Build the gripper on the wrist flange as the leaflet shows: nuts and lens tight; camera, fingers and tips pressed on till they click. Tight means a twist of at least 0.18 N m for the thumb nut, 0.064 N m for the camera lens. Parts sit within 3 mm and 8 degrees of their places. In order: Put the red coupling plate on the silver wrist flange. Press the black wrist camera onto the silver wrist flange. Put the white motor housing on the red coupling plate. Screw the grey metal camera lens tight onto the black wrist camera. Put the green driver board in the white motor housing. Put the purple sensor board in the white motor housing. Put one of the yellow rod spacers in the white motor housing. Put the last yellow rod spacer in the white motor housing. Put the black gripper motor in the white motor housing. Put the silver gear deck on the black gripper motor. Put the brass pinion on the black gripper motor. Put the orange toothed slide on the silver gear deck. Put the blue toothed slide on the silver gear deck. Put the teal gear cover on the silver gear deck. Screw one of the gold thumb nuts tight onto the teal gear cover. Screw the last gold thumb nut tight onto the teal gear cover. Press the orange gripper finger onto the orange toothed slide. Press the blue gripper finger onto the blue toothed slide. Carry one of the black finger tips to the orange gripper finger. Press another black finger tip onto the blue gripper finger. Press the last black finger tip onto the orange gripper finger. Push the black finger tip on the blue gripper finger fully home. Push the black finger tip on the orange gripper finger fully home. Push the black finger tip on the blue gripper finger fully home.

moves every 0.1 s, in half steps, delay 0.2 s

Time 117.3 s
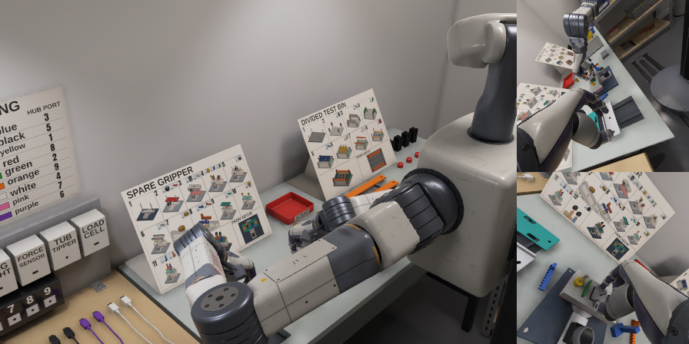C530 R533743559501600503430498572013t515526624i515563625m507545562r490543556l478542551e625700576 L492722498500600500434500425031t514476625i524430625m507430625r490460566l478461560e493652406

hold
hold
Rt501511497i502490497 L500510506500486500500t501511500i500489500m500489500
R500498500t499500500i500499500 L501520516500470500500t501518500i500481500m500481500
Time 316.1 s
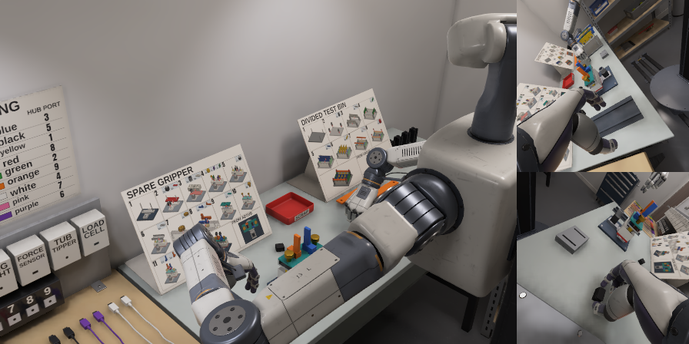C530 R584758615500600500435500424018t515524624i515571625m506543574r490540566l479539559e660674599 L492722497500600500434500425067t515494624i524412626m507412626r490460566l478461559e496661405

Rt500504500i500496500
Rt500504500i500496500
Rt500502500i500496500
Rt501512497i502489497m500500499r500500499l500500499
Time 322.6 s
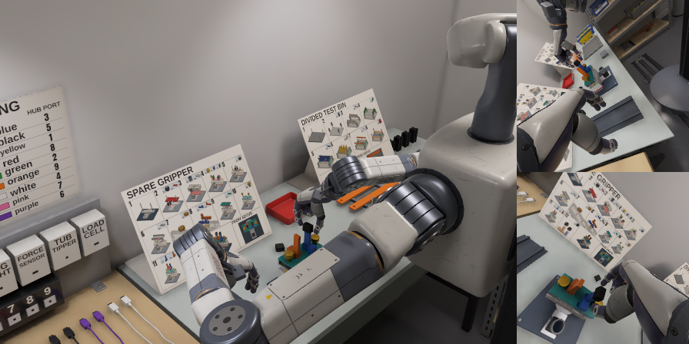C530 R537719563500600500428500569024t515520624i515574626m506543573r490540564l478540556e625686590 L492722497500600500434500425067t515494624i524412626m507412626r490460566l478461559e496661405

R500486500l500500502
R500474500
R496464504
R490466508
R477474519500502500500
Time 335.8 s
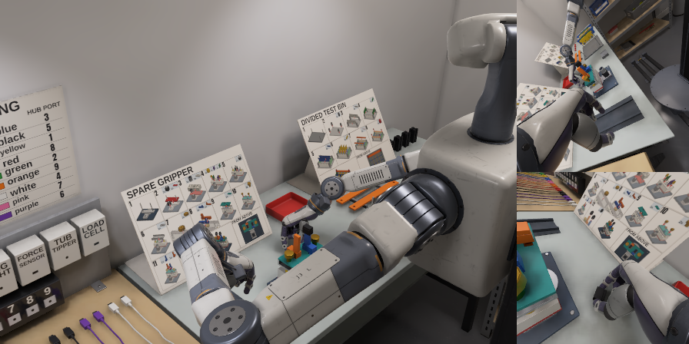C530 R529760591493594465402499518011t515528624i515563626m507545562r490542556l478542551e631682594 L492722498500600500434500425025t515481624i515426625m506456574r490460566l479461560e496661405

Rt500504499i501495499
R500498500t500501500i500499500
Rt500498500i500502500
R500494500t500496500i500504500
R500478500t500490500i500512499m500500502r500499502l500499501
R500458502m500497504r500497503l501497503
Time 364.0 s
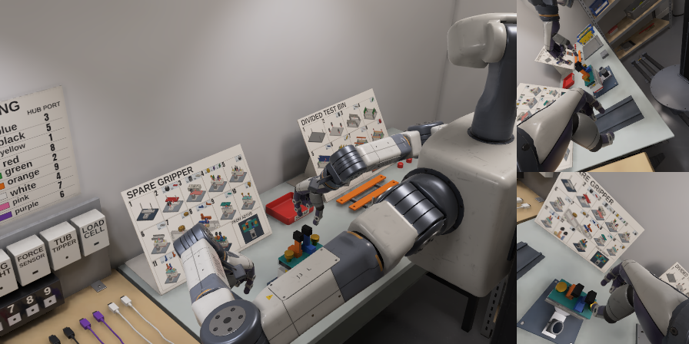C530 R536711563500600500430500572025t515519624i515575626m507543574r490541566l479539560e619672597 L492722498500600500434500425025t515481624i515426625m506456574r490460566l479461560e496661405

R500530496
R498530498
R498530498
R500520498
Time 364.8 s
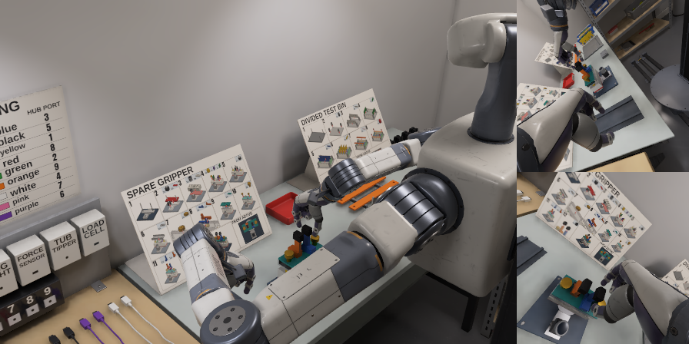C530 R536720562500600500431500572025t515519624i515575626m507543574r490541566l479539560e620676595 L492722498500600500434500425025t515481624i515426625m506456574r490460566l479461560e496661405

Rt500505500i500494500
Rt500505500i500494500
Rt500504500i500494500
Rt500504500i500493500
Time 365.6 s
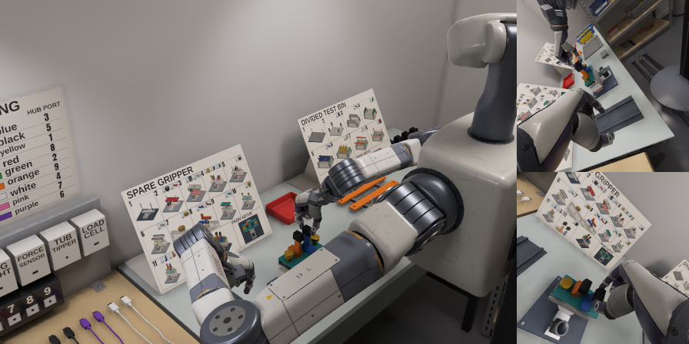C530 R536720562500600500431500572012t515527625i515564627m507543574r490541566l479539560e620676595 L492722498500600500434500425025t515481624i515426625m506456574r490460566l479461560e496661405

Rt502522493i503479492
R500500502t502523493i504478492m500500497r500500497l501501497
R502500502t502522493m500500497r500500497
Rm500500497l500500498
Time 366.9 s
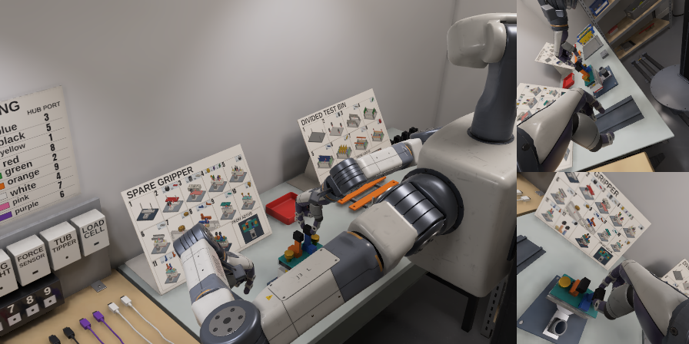C530 R537720563500600500430500572010t516528624i516562626m507544564r490541557l478541552e621676596 L492722497500600500434500425025t515481624i515426625m506456574r490460566l479461560e496661405

Rt500498500i500502500
Rt500496500i500504500
Rt500491500i500511500m500500502r500500502l500500502
Rt499491500i499511500m500500506r500500503
Rt499495500i499507500r500499503l501498503
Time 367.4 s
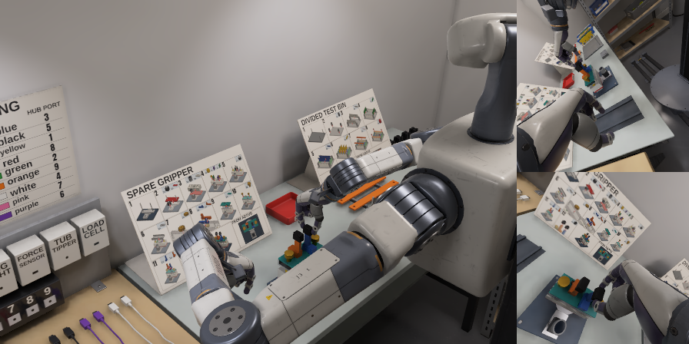C530 R537720563500600500431500572014t516526624i516565626m507544565r490541558l478541552e622676596 L492722498500600500434500425025t515481624i515426625m506456574r490460566l479461560e496661405

Rt499499500m499500506l501498503
Rt500501500m499500504r500500502l500500503
Rr500500502l500500503
Rm500500502l500500502
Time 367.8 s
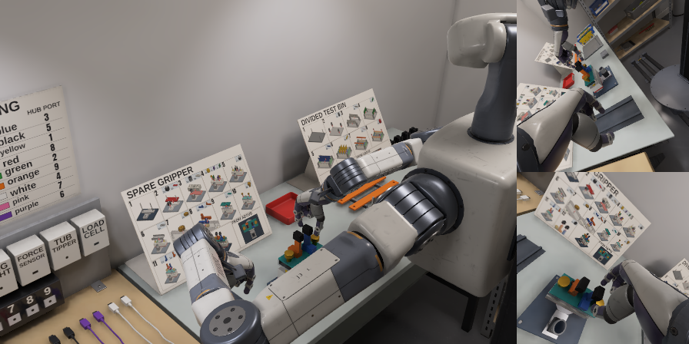C530 R537720563500600500431500572026t515518624i515575626m507544571r491541561l479539555e622676596 L492722498500600500434500425025t515481624i515426625m506456574r490460566l479461560e496661405

R500498500r500500502
R500488500r500500502l500500501
R500468500e492482508
R500460500r499500502l500500501
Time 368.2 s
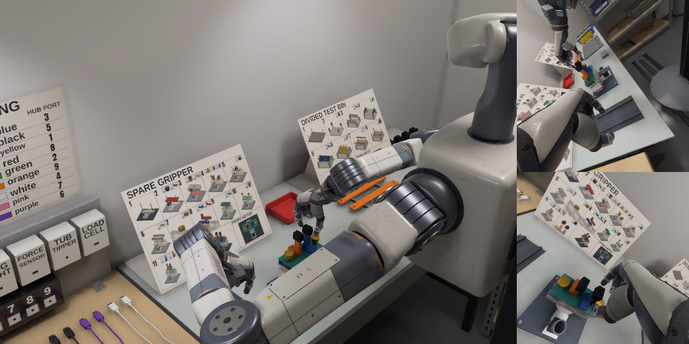C530 R537720563500600500431500572025t515519624i515575626m506543574r491541563l478539558e621676596 L492722498500600500434500425025t515481624i515426625m506456574r490460566l479461560e496661405

R498462498
R498478496
R498492498r500500501
hold
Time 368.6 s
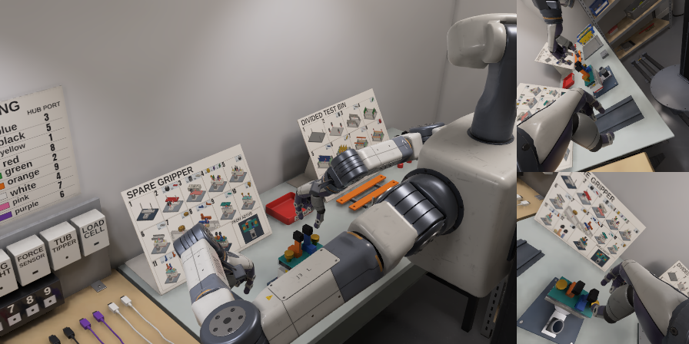C530 R537713563500600500430500572025t515519624i515575626m506543574r490541565l478539559e620673597 L492722498500600500434500425025t515481624i515426625m506456574r490460566l479461560e496661405

hold
R500502500
hold
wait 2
R500514500
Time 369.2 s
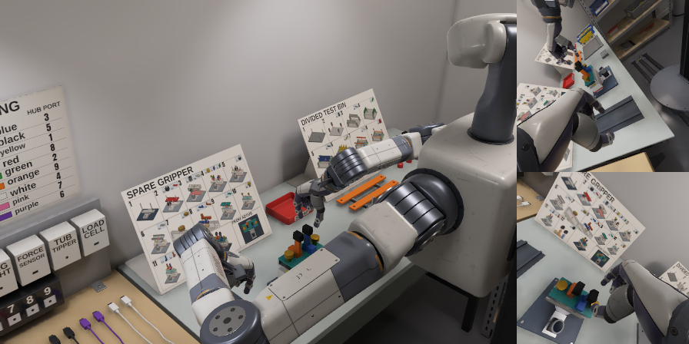C530 R537713563500600500430500572025t515519624i515575626m506543574r490540566l478539559e620673597 L492722498500600500434500425025t515481624i515426625m506456574r490460566l479461560e496661405

R500526500
R500536500
R500532500
R500524500
hold
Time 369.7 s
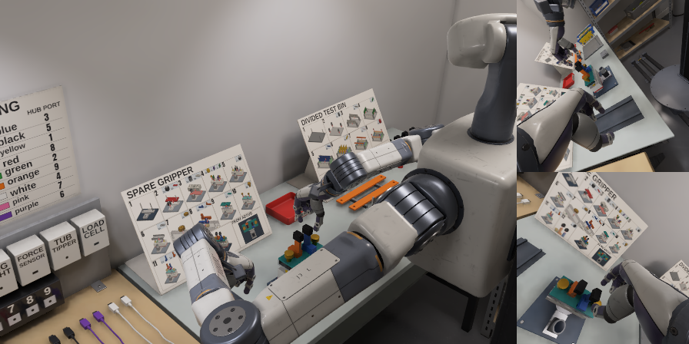C530 R537717563500600500431500572025t515519624i515575626m506543574r490540566l478539559e620674596 L492722498500600500434500425025t515481624i515426625m506456574r490460566l479461560e496661405

hold
hold
Rt500505500i500493500
hold
Rt500505500i500493500
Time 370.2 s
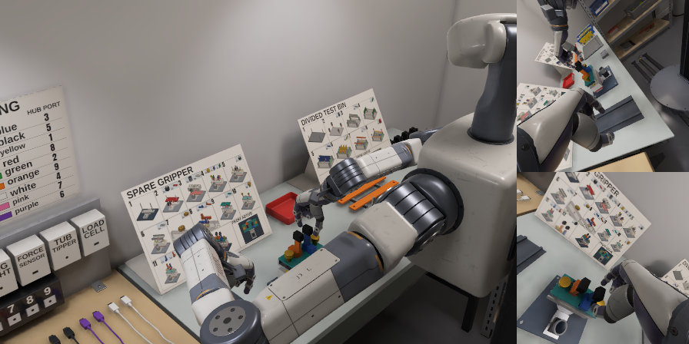C530 R537720563500600500431500572025t515519624i515575626m506543574r490540566l478539559e621676596 L492722498500600500434500425025t515481624i515426625m506456574r490460566l479461560e496661405

Rt500504500i500493500
Rt499504500i500493500
Rt500504500i501493500
Rt500505500i501492500
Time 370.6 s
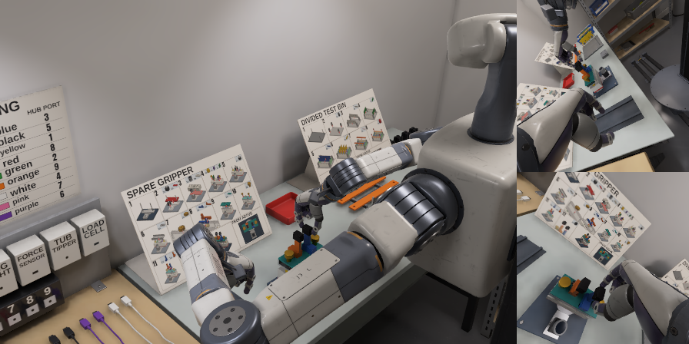C530 R537720563500600500431500572016t515524624i515567626m506543574r490540566l478539559e621676596 L492722498500600500434500425025t515481624i515426625m506456574r490460566l479461560e496661405

Rt501505499i501493498
Rt501513496i502485494m500500497r500500497l501500498
Rt502521493i503479491
Rt502523493i503479492m500500497r500500497l501501497
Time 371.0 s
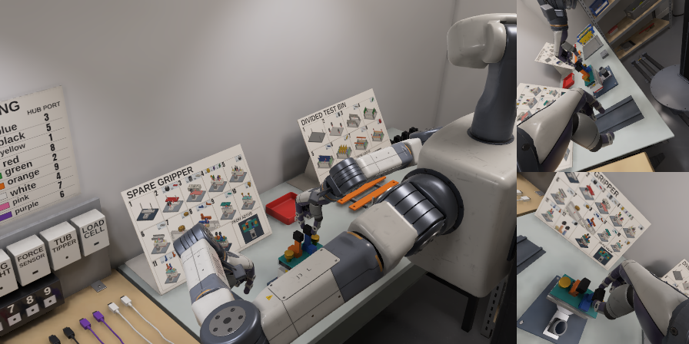C530 R537720563500600500431500572012t515526625i516562627m506543574r490540566l478539559e621676596 L492722498500600500434500425025t515481624i515426625m506456574r490460566l479461560e496661405

Rt502523493i504479492m500500497r500500497
R502500502m500500497l501500498
Rm500500497r500500497l500500498
R504502502m500500497r500500497l500500498
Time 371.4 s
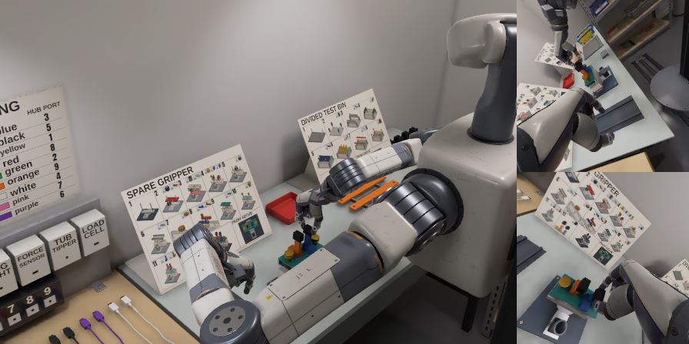C530 R537720563500600500431500572011t515527624i515561626m506544571r490540563l479540556e621676596 L492722498500600500434500425025t515481624i515426625m506456574r490460566l479461560e496661405

hold
Rm500500497r500501497l500501498
hold
Rm500500497r500501498l500501498
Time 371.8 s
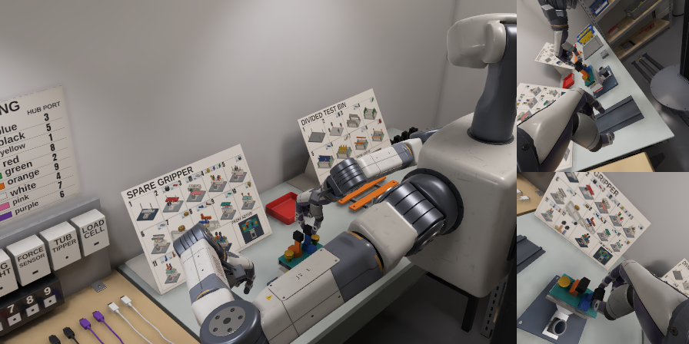C530 R537720563500600500431500572010t516527624i517561626m506544567r490540559l479540554e621676596 L492722497500600500434500425025t515481624i515426625m506456574r490460566l479461560e496661405

hold
Rt501511497i501489496m500500499
Rt499500500i500499500m500500501r500500501l500500501
Rt500498500i500502500
Rt500496500i500504500
Rt500490500i500512500m500500503r500500502l500500501
Ri499513499m500500506l500500502
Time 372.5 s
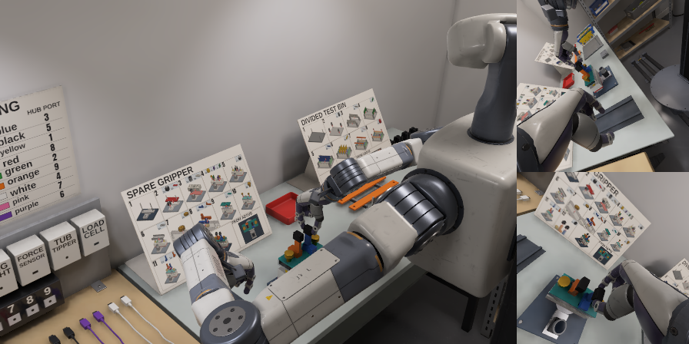C530 R537720563500600500431500572013t516526624i517563626m506544565r490541558l478541553e621676596 L492722498500600500434500425025t515481624i515426625m506456574r490460566l479461560e496661405

Rt499496500i498508499m500500506l501498503
Rm500500506r500500502l501499503
R500498500i499499500l500500503
R500496502t500501500m500500503r500500502l500500502
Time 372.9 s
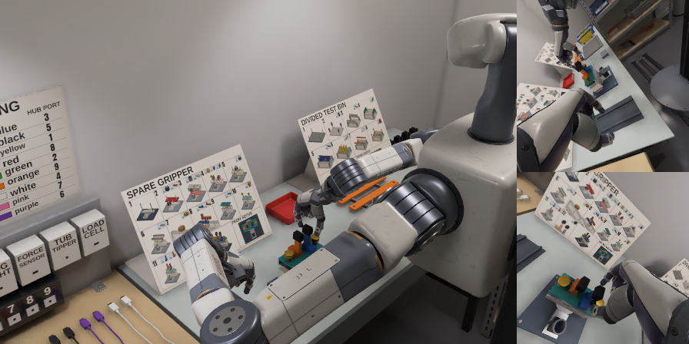C530 R537720563500600500431500572028t516517624i516575625m506544570r490541560l478541555e622676596 L492722498500600500434500425025t515481624i515426625m506456574r490460566l479461560e496661405

R500486502t500501500r500500502l500500502
R500470500e492482506
R492458492r500500502
R481456479r500500502l500499501
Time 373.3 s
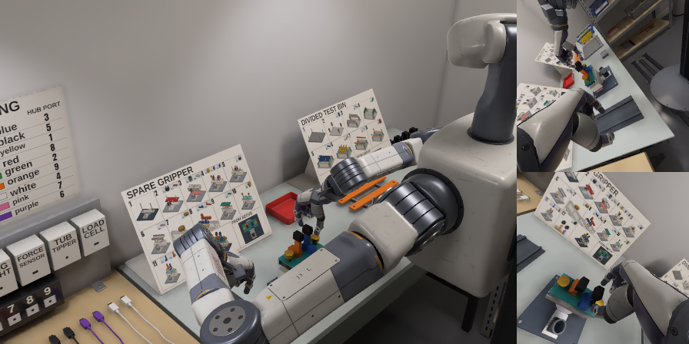C530 R537719563500600500431500572026t515519624i515575625m506544574r490541562l478540558e622675596 L492722498500600500434500425025t515481624i515426625m506456574r490460566l479461560e496661405

R467472467
R459490461r500500502
R467506467r500499501l501500501
R483510481r500499501
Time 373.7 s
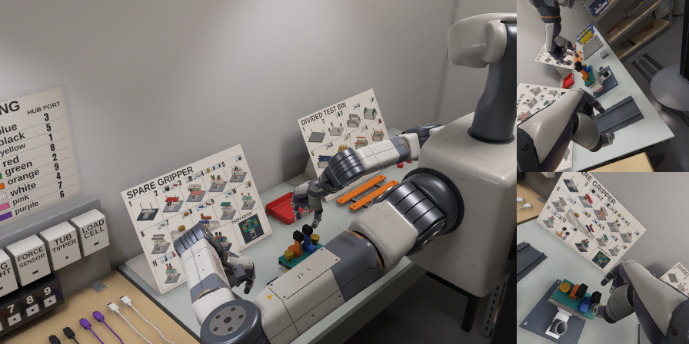C530 R534712560500600500430500572025t515519624i515575625m506544574r490541565l478539559e616673595 L492722498500600500434500425025t515481624i515426625m506456574r490460566l479461560e496661405

R496506496500502500500
hold
hold
hold
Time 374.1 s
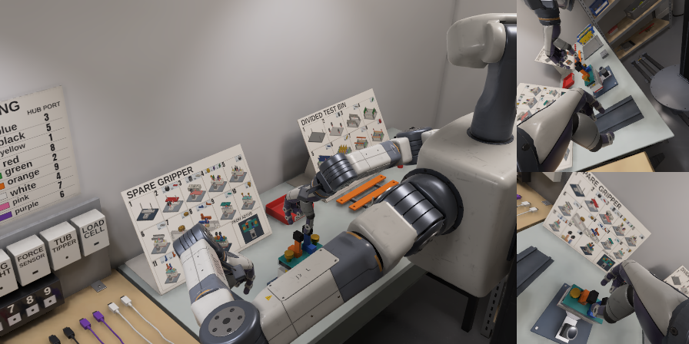C530 R530713556500600500431500572025t515519624i515575625m506544574r490540566l479539560e611674592 L492722497500600500434500425025t515481624i515426625m506456574r490460566l479461560e496661405

hold
hold
hold
R500514500
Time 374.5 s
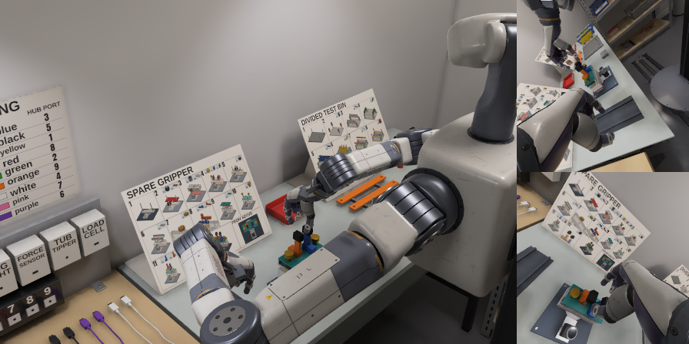C530 R530713556500600500431500572025t515519624i515575625m506544574r490540566l479539560e611674592 L492722498500600500434500425025t515481624i515426625m506456574r490460566l479461560e496661405

R498528500
R498536500e504510496
R498534500e504506498
R498522500e502504498
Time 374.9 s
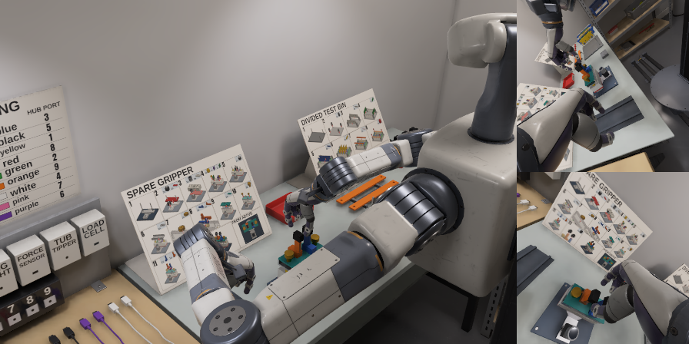C530 R530716556500600500431500572025t515519624i515575625m506544574r490540566l479539560e611675592 L492722498500600500434500425025t515481624i515426625m506456574r490460566l479461560e496661405

hold
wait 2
Rt500505500i500496500
hold
Rt500505500i500495500
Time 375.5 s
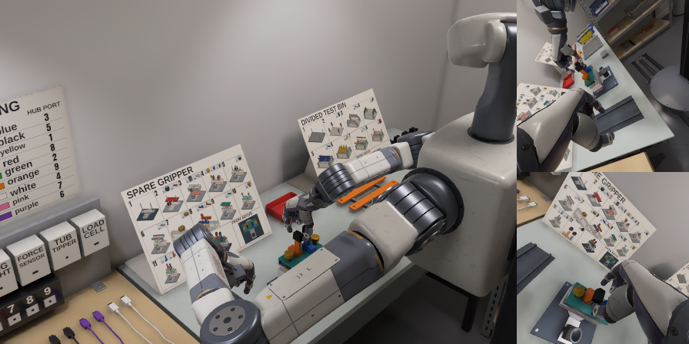C530 R529720556500600500431500572025t515519624i515575625m506544574r490540566l479539560e611676591 L492722498500600500434500425025t515481624i515426625m506456574r490460566l479461560e496661405

Rt500504500i500495500
Rt500504500
Rt500504500i500495500
Rt500504500i500495500
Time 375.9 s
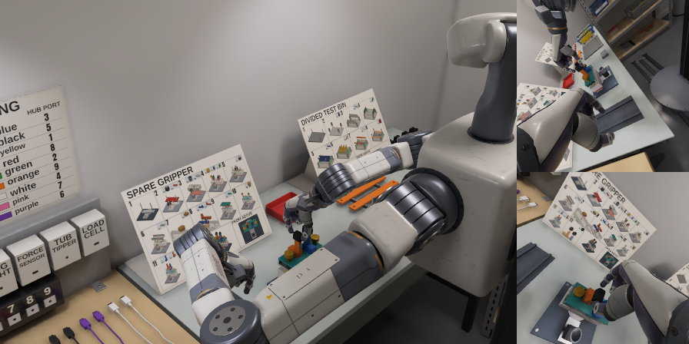C530 R529720556500600500431500572017t515525624i515569625m506544574r490540566l479539560e611676591 L492722498500600500434500425025t515481624i515426625m506456574r490460566l479461560e496661405

Rt500505500i500495500
Rt500501500i500499500
Rt500509497i501492497m500500499r500500499l500500499
Rt501517495i502484495m500500497r500500497l500500497
